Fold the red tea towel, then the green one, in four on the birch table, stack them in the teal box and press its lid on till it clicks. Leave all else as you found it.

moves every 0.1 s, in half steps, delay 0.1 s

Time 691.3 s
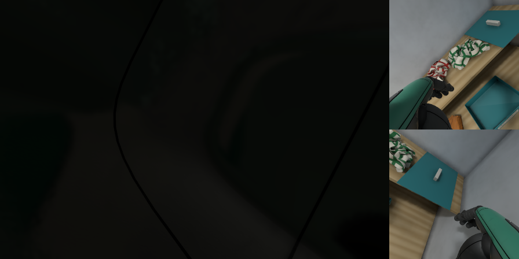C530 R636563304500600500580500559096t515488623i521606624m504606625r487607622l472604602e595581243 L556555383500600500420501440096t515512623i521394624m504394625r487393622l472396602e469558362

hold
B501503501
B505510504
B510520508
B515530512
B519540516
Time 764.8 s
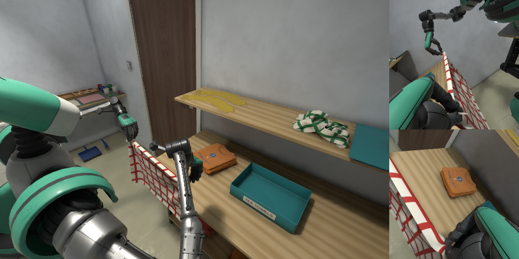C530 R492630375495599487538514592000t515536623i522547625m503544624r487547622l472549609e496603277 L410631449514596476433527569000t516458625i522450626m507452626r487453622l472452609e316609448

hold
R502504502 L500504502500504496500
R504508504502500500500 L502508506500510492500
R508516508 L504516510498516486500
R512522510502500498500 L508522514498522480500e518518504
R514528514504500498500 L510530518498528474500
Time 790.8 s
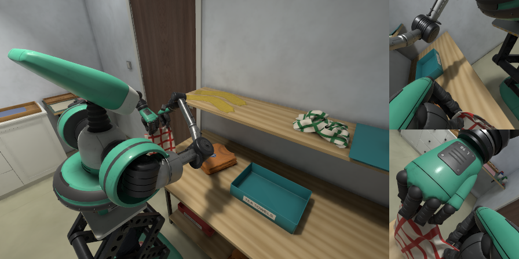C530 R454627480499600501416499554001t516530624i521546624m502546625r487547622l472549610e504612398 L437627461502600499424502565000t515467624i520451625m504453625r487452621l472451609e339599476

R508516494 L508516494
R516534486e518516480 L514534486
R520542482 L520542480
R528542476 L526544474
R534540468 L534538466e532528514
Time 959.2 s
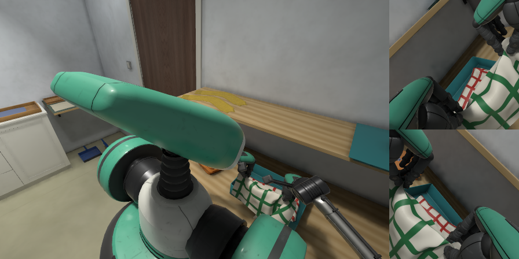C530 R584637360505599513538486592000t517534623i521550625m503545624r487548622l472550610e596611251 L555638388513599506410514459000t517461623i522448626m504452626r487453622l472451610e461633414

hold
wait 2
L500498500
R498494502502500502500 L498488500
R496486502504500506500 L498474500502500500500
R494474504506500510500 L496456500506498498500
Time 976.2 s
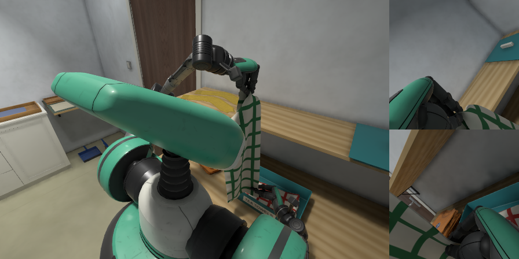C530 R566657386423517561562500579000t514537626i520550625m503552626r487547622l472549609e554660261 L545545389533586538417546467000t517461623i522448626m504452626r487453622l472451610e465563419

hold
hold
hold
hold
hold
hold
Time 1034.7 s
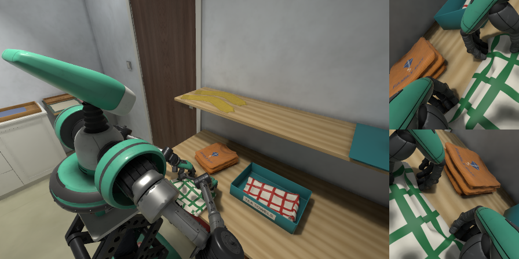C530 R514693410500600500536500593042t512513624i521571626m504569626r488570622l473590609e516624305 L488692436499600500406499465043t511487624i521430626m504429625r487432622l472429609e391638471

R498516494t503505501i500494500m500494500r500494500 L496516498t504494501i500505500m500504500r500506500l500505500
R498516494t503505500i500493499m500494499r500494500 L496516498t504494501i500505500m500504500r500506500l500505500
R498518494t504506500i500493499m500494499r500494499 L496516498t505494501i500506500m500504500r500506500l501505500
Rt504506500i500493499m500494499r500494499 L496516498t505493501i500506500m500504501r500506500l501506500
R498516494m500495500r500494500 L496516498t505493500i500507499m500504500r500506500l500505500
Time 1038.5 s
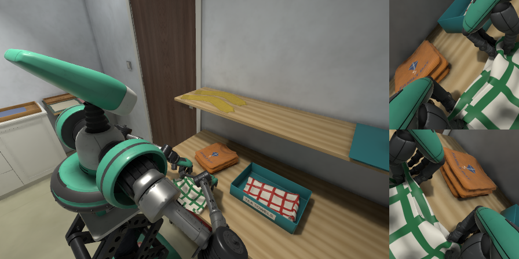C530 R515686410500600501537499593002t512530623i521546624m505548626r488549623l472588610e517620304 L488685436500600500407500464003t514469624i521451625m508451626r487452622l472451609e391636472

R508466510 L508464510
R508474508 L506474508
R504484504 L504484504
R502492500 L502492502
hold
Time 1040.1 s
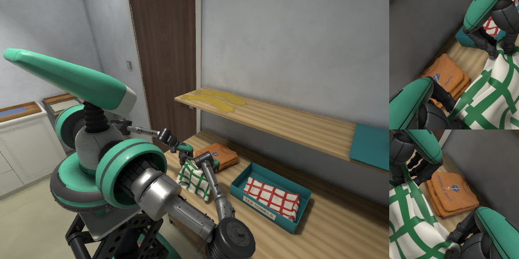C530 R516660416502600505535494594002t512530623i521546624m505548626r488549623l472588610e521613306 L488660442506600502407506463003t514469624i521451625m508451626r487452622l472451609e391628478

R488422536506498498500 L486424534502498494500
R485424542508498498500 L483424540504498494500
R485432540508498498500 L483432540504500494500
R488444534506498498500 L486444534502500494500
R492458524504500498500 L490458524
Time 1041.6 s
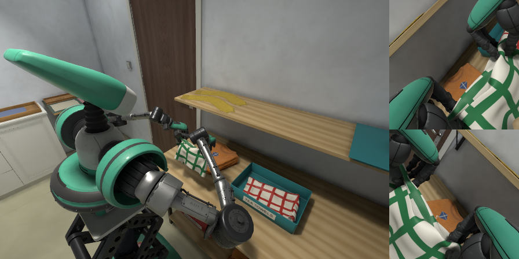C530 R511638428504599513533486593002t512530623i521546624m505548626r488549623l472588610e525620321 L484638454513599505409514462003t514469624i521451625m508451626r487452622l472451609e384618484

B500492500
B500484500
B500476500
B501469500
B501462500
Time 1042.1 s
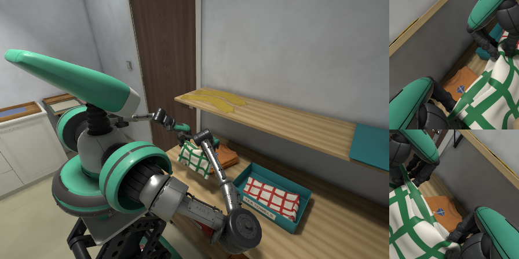C530 R518638422505599513533486593002t512530623i521546624m505548626r488549623l472588610e532620314 L491638447513599505409514462003t514469624i521451625m508451626r487452622l472451609e391618477

B501456500
B500452501
B500448501
B501444500
B501441500
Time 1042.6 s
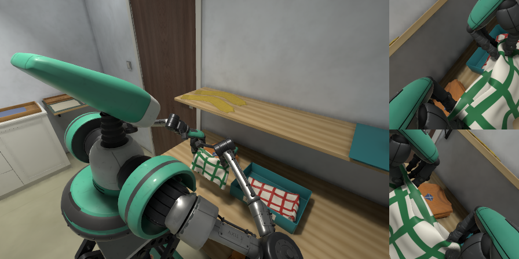C530 R538638404505599513533486593002t512530623i521546624m505548626r488549623l472588610e552620297 L510638430513599505409514461003t514469624i521451625m508451626r487452622l472451609e411618459

B501440500
B501439500
B501440500
B500442501
L498498500 B500445500
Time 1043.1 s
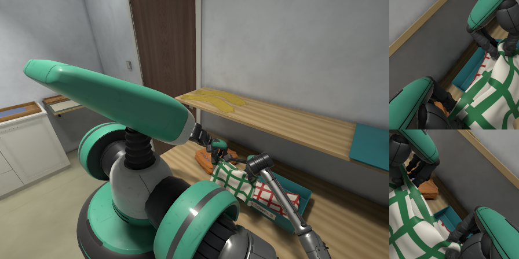C530 R563638382504599513533486593002t512530623i521546624m505548626r488549623l472588610e576620275 L535638408512599505409514461003t514469624i521451625m508451626r487452622l472451609e435618438

R498498500 B501449500
B501454500
B500459500
B500465500
B501472501
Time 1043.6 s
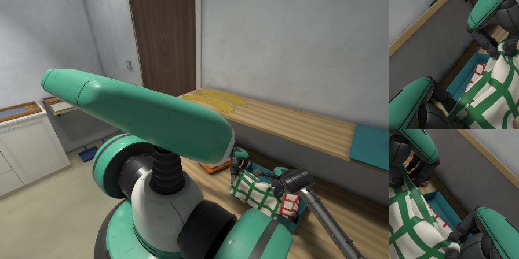C530 R581638366504599514533486593002t512530623i521546624m505548626r488549623l472588610e594620259 L553638392512599506409513461003t514469624i521451625m508451626r487452622l472451609e453618422

B501479500
B500487500
hold
hold
hold
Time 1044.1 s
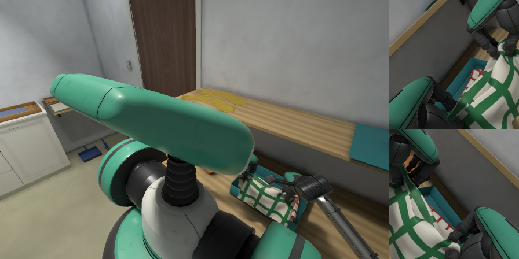C530 R585638363504599514533486593002t512530623i521546624m505548626r488549623l472588610e599620256 L557638388512599506409514461003t514469624i521451625m508451626r487452622l472451609e457618418

hold
L502500498
hold
hold
hold
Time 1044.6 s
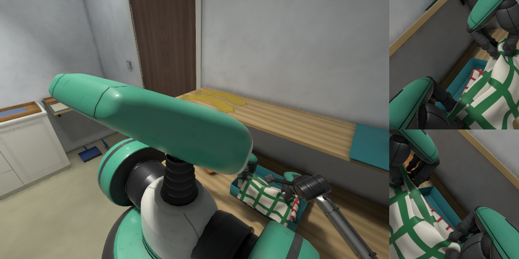C530 R585638363504599513533486593002t512530623i521546624m505548626r488549623l472588610e599620256 L557638388512599505409514461003t514469624i521451625m508451626r487452622l472451609e457618418

hold
hold
hold
hold
hold
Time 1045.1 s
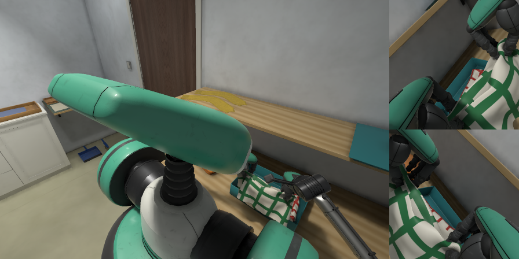C530 R585638363504599513533486593002t512530623i521546624m505548626r488549623l472588610e599620256 L557638388512599505409514461003t514469624i521451625m508451626r487452622l472451609e457618418

hold
hold
R504506504 L504506504
R510514512 L510514512
R516526520502500500500 L516526522500500498500
R524534528504500498500 L522536530502500496500
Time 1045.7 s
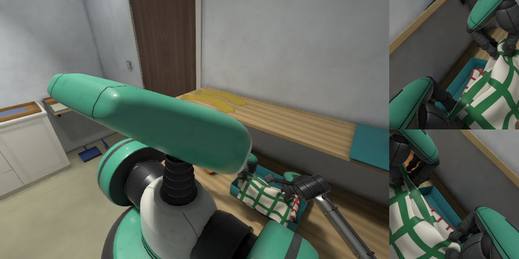C530 R586640365504599514533486593002t512530623i521546624m505548626r488549623l472588610e598622257 L559640390513599506409514461003t514469624i521451625m508451626r487452622l472451609e457619418

R530544536504500498500 L528546538502500496500
R533550540504500498500 L531550542502500494500
R535552542506500496500 L535552544502500492500
R537550542508500496500 L535550544504500492500
R537546540510500496500 L535548542504500490500
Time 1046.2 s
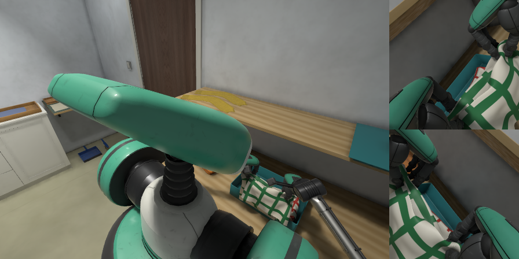C530 R595653375506598517532482593002t512530623i521546624m505548626r487549623l472588610e596628262 L567652401517598507410519462003t514469624i521450625m508451626r487452622l472451609e456624416

R538546538510500496500 L535546540504500490500
R538544538512500496500 L535546540504498490500e508514492
R537544540512500496500 L535546540504498488500e510512492
R538542538510500496500 L535542540504500490500
R536538538508500496500 L534540538504500492500
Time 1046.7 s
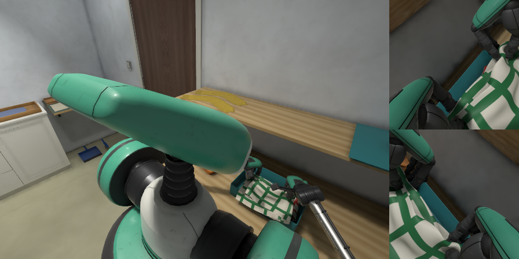C530 R605665386509596526531473591002t512530623i521546624m505548626r487549623l472588610e593634267 L577665412525596511412527462003t514469624i521450625m508451626r487452622l472451609e459628413

R536534536 L534536536502500494500
R534532536504502498500 L532534536502500496500
R534528534 L532530536
R532528532 L530528532
R528526528500500500500 L526528528500500500500
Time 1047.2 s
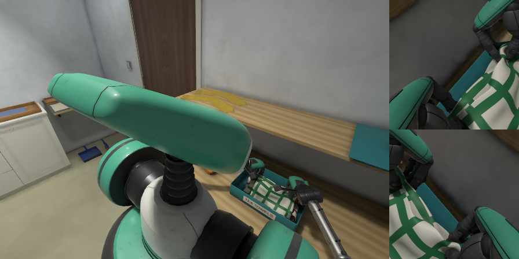C530 R614674396510595529531469590002t512530623i521546624m505548626r487549623l472588610e592637277 L586674422528595512412530463003t514468624i521450625m508451626r487452622l472451609e467630411

R522526524 L522528524
R516526516498500500500 L516528516498500502500
R508528510496500502500 L510526510498500504500
R504524504496500502500 L504524504
R502520502496500500500 L500520500500500504500
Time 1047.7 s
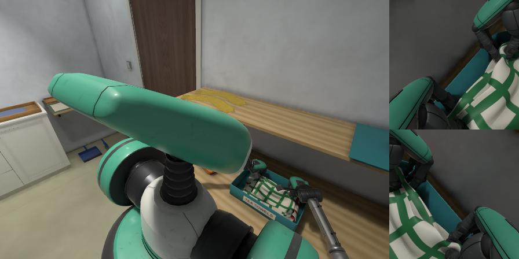C530 R619682400509596526531472591002t512530623i521546624m505548626r487549623l472588610e591637283 L591682426526596511412528462003t514468624i521450625m508451626r487452622l472451609e472631409

R500514500 L498516500
R500508500498500500500 L500508502
Rt506527490i498486493m500491495
R500500500t505526491 L500502500
Rt505523492i498488494m501492496
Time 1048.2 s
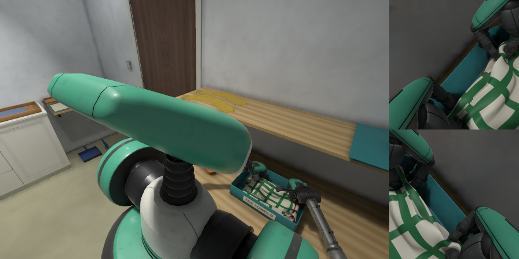C530 R619685401509597524531474591002t512530623i521546624m503548626r487549623l472588610e590638284 L591685426524596510411526462003t514468624i521450625m508451626r487452622l472451609e473631408

Rt504515496i499492496m502494497l500502499
Ri498493497
hold
R500500498t503516496i497492497
Rt503517495
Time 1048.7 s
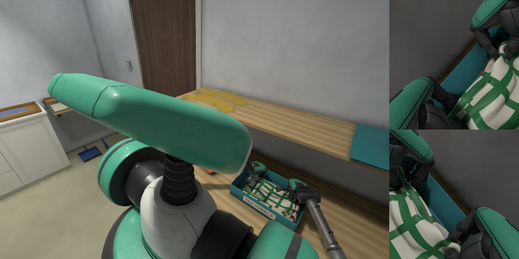C530 R619685400509597524531474591003t513529624i521547625m504548626r488548622l472587610e590638284 L591685426524596510411526462003t514468624i521450625m508451626r487452622l472451609e473631408

Ri499491496
Rt504519495i500491496
Rt504519494m501493497
Rt504520494
Rt503521494
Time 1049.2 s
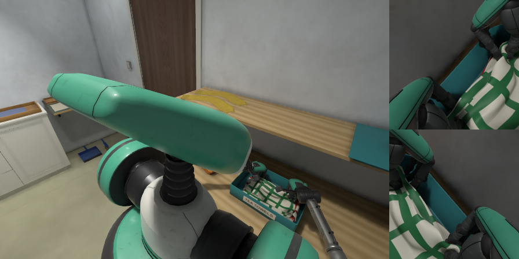C530 R619685400509597524531474591002t514528624i523544624m504548626r488548622l472587610e590638284 L591685426524596510411526462003t514468624i521450625m508451626r487452622l472451609e473631408

Rt503522493
Rm500493496
Rt503521493i497494497m500495496r500500499l500502499 Lt504471489i498516493r500500499l500498500
Rt503512497i498503501m500505499r499506500l500499500 Lt503484495i499503498m496500498r499493500l499493501
Rt502498500i499518503m500516501r499518500l500492500 Lt502502500i500487501m496484500r499482501l498481501
Rt502491500i499526502m500526502r499521501l501491500 Lt502511501i501477501m497478499r500478501l500475500
Rt501488501i499523500m501522500r500518500l501493499 Lt501515501i500480499m498480499r501486500l501482499
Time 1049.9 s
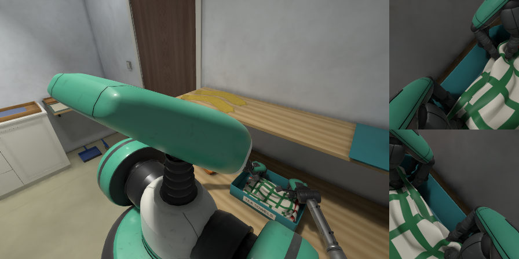C530 R619685400509597524531474591011t515530624i522554626m503558626r487559622l472580611e590638284 L591685427524596511411526462009t515467623i521443626m505442626r486440623l471439611e473631408

Rt500492500i499515499m501512498l500499499 Li500487499r501492498
Ri500506499m501502498r501505499l500500499 Lt500504500i500496499m500496500r501495499l501497499
Ri500501500l500500499
Lr500498500
hold
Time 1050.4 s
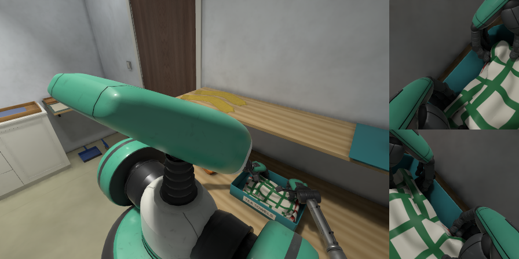C530 R619685400509597524531474591038t515520624i521573626m504574625r488574622l473576609e590638284 L591685427524596511411527462038t515480624i521426625m504427625r488426622l472424609e473631408

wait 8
R500498500
R498494498 L498496498
R498490498 L498490498
R498484496502500500500 L496482498
R496474494 L494474496500500498500
R494468492504502500500 L494466492500500496500e486490512
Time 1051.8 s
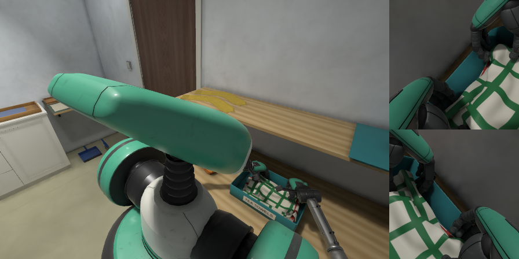C530 R618682400509596525531473591038t515520624i521573626m504574625r488574622l473576609e591637282 L590682426524596511411527462038t515480624i521426625m504427625r488426622l472424609e472630409

R490462488504500498500 L490464488502500496500e482490512
R482462482 L482462484
R476460474502500498500 L474462474500500498500
R466462466e509490458 L468462466
R463462458 L463460460
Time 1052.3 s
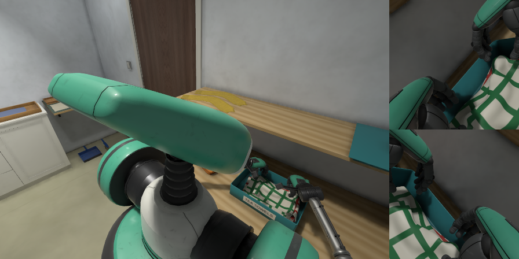C530 R614672395510595528531470590038t515520624i521573626m504574625r488574622l473576609e593636274 L586672421528595512412530463038t515480624i521426625m504427625r488426622l472424609e465629412

R459462451 L457460455
R457460447498500502500 L451460453498500504500
R457460439492500504500 L443458451498500508500
R457458433488500506500 L439456451496500510500e466476516
R455456431486500506500 L435458451494500514500
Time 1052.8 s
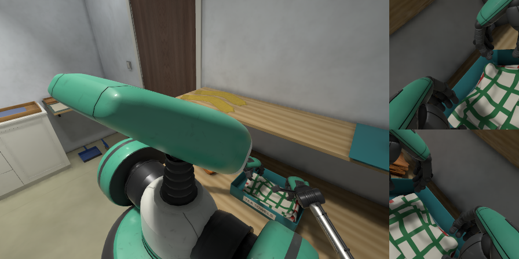C530 R603661381509596525532473591038t515520624i521573626m504574625r488574622l473576609e594630260 L572661409525596511412527462038t515480624i521426625m504427625r488426622l472424609e454626415

R455458429486500506500 L433458449492502516500
R455458427484498506500 L433456449494502516500
R457458429484498506500 L435456451494500514500
R461462435486500506500 L441460457494500514500
R469470448488500504500 L450470465496500512500
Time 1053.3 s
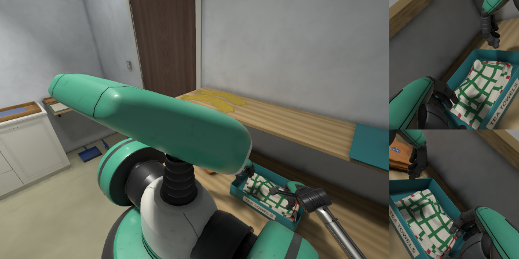C530 R591650362505599514532486593038t515520624i521573626m504574625r488574622l473576609e596619249 L554650396514599506409515461038t515480624i521426625m504427625r488426622l472424609e447621417

R478480466492500504500 L466480476496500508500
R488488480494500502500 L480488486496502506500
L494494494498502504500
R500498498 L500498498500500502500
hold
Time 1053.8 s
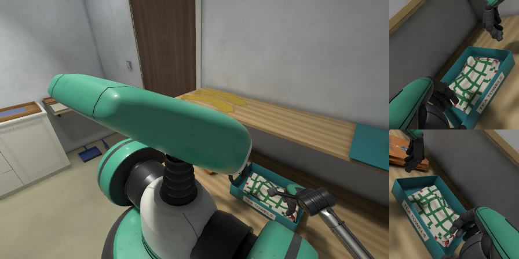C530 R586646355504600508533491594038t515520624i521573626m504574625r488574622l473576609e597615246 L547646391508600503408509461038t515480624i521426625m504427625r488426622l472424609e446619418

hold
hold
R506504508502502500500t500501501i500498500m500499501r500498500l500498500
R516508520502506500500t500504501i500494500m500496501r500495500l500495500
R530518534502510500500t500505500m500495500r500495500l500495500
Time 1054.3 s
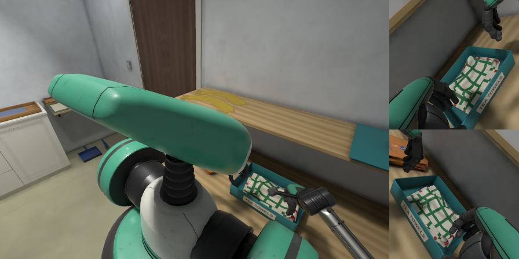C530 R588647356503600509535491593036t515521625i521571626m504572626r488572622l473574609e597617248 L547646391508600504408509461038t515480624i521426625m504427625r488426622l472424609e446619418

R543524549504514498500t500506500i500494500m500494500r500495500l500495500e501534544
R553532563506520496500t500506500i500494500m500494500r500495500l500495500
R559534571508522494500i500494500m500495500r500495500l500495500
R561538573508522494500t500505500i500494500m500494500r500495500l500495500
R563536573508522496500t500505500i500494500m500494500r500495500l500495500
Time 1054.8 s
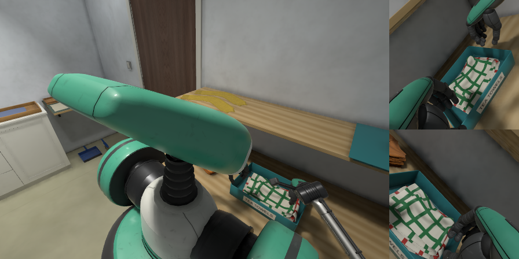C530 R602656373508599513550485585018t516529625i521561626m504563626r488564622l472566609e596628263 L548646391508600504408509461038t515480624i521426625m504427625r488426622l472424609e446619418

R559538569506520496500t499506500i500495500m500494500r500495500l500495500
R555540565506514496500t499505500m500495500r500495500l500495500
R549542559504510496500t500502499i500498499m500499499r500496500l500496500
R545540553t501506498i500496499m500497499
R539542545502502498500t500502500i500500499m500499500
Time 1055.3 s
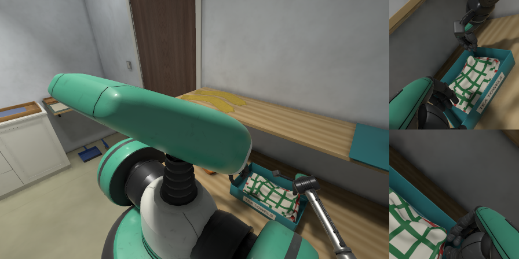C530 R617667390511598514559482579005t515536624i521555625m504557625r488557622l472559609e593635279 L548646391508600504408509461038t515480624i521426625m504427625r488426622l472424609e446619418

R536540538i500501500
R528540530e494502528
R518538522
R510536510
R504538504
